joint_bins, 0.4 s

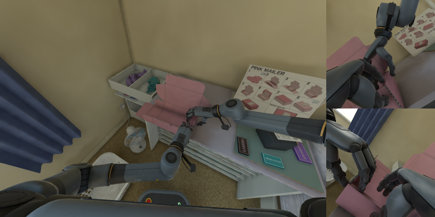R joints 57 81 -88 104 -33 24 98, 503 -154 840, 8 19 -98, 39 90 21, 46, tips 16 16 123, 26 78 125, 6 78 125, -15 78 121. L joints 21 27 -78 108 -52 -59 89, 433 -115 827, 58 -27 -77, -71 29 -64, 26, tips 18 -33 124, 26 -78 125, 6 -72 124, -15 -73 121. Torso joints 609. Base. Head 3 48. Camera 124 6 1363, 67 3 -74, 5 -100 0

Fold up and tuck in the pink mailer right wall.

131 117 117 117 118 125 134 124 128 128 128 128 128 128 128 128 128 128 128 128 128 128 128 128 128 128 128 28 128 128 128 128 128 128 128 128 128 128 128 128 128 128 128 128 128 128
